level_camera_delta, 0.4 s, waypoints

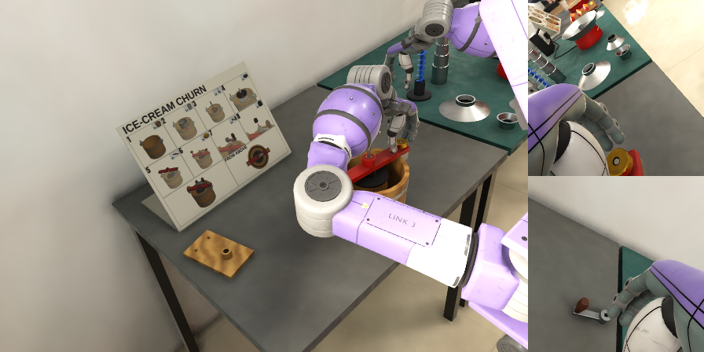R 288 596 1130, 0 100 0, -42 0 91, 47, tips 15 16 124, 24 77 125, 7 78 125, -10 40 66. L 232 615 869, 0 100 0, -70 0 -71, 44, tips 15 -18 124, 23 -76 125, 7 -77 125, -10 -40 66. Base. Camera 1557, -9 61 79, 99 14 0

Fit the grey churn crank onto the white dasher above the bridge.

R500500500500500500501t500500500i500500500m500500500r500500500 L495424498501499499500t501500500i500500500m500500500r500500500 B500500500
